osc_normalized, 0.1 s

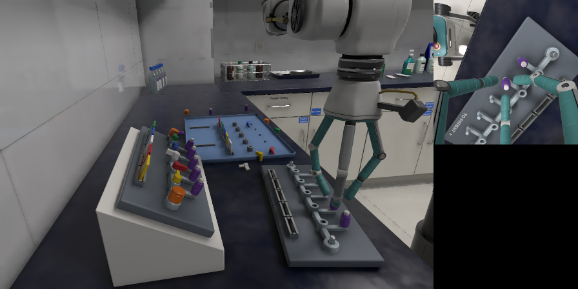R 494 -40 60, 0 0 -100, 92 -40 0, 28, tips 0 -20 200, 18 10 200, -18 10 200. Base. Camera 867 217 326, -43 -82 -38, -88 47 -2

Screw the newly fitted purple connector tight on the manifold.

[0.000, 0.000, -0.026, 0.001, 0.000, 0.188, 0.69, 0.000, 0.000, 0.000, 0.000, 0.000, 0.000, 0.000, 0.000, 0.000, 0.000, 0.000, 0.000]
